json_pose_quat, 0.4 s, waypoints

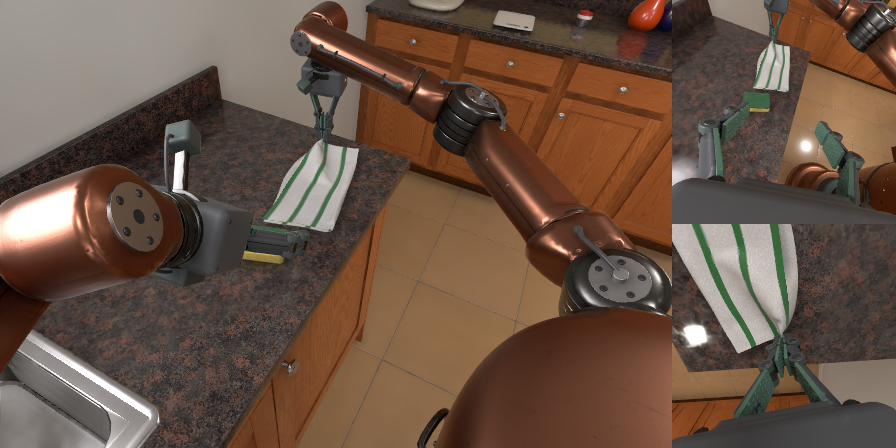R 694 -623 957, 1 -7 -100, 98 19 0, 2. L 525 -113 1139, 9 -75 -66, -99 -11 -1, 110. Camera 282 189 1511, 29 -66 -69, -89 -45 5
{"right": {"position": [0.694, -0.623, 0.957], "rotation": [0.026, 0.635, 0.772, -0.022], "gripper": 0.002}, "left": {"position": [0.525, -0.113, 1.139], "rotation": [0.274, 0.675, -0.610, 0.311], "gripper": 0.110}}

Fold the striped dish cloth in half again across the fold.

{"right": {"position": [0.694, -0.620, 0.985], "gripper": 0.000}, "left": {"gripper": 0.111}}
